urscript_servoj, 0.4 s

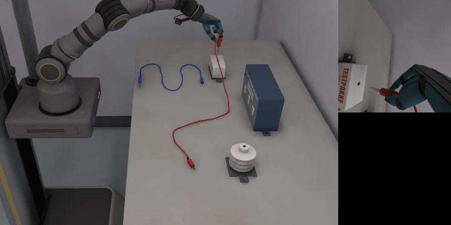R joints -1 47 52 70 89 -57 -153, 635 219 146, 37 -53 -76, 85 53 5, 1, tips 13 30 104, 13 50 104, 5 38 53. Torso joints 491. Base. Camera 400 -1122 791, 3 80 -59, 100 -3 1
servoj([-0.0122, 0.8180, 0.9043, 1.2273, 1.5604, -0.9897, -2.6634])
rq_move(252)
set_thumb([0.013, 0.030, 0.104])
set_index([0.013, 0.050, 0.104])
set_middle([0.005, 0.038, 0.053])
set_torso([0.491])
set_base([0.000, 0.000, 0.0000])

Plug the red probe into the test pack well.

servoj([-0.0273, 0.8481, 0.8835, 1.2424, 1.5232, -0.9547, -2.6571])
rq_move(255)
set_thumb([0.014, 0.042, 0.100])
set_index([0.015, 0.039, 0.100])
set_base([0.000, 0.000, 0.0001])
